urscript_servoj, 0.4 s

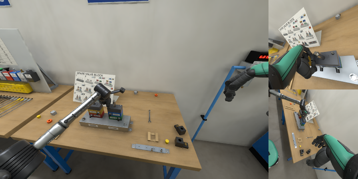R joints 96 113 -50 132 122 -84 -2, 268 -331 445, -1 0 -100, 87 50 -1, 62, tips 15 8 124, 21 85 125, 4 85 125, -13 85 122, -28 88 109. L joints 56 19 -50 80 21 -83 53, 619 105 162, -1 0 -100, -98 -22 1, 0, tips 18 -37 106, 19 -57 107, 7 -44 67, -10 -40 59, -21 -40 54. Torso joints 321. Base. Camera 114 -10 601, 85 -10 -52, -11 -99 1
servoj([1.6701, 1.9671, -0.8733, 2.2981, 2.1376, -1.4727, -0.0383]) # right
rq_move(91) # right
set_thumb([0.015, 0.008, 0.124]) # right
set_index([0.021, 0.085, 0.125]) # right
set_middle([0.004, 0.085, 0.125]) # right
set_ring([-0.013, 0.085, 0.122]) # right
set_little([-0.028, 0.088, 0.109]) # right
servoj([0.9839, 0.3398, -0.8717, 1.3970, 0.3594, -1.4533, 0.9260]) # left
rq_move(255) # left
set_thumb([0.018, -0.037, 0.106]) # left
set_index([0.019, -0.057, 0.107]) # left
set_middle([0.007, -0.044, 0.067]) # left
set_ring([-0.010, -0.040, 0.059]) # left
set_little([-0.021, -0.040, 0.054]) # left
set_torso([0.321])
set_base([0.000, 0.000, 0.0000])

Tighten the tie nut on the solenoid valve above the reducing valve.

servoj([1.6707, 1.9686, -0.8732, 2.2982, 2.1381, -1.4735, -0.0397]) # right
rq_move(90) # right
set_ring([-0.013, 0.086, 0.122]) # right
servoj([0.9933, 0.4521, -0.8229, 1.3396, 0.8661, -1.1647, 0.0721]) # left
set_thumb([0.020, -0.049, 0.098]) # left
set_index([0.021, -0.045, 0.100]) # left
set_middle([0.007, -0.045, 0.063]) # left
set_ring([-0.010, -0.042, 0.056]) # left
set_little([-0.021, -0.041, 0.051]) # left
set_base([0.000, 0.000, -0.0004])
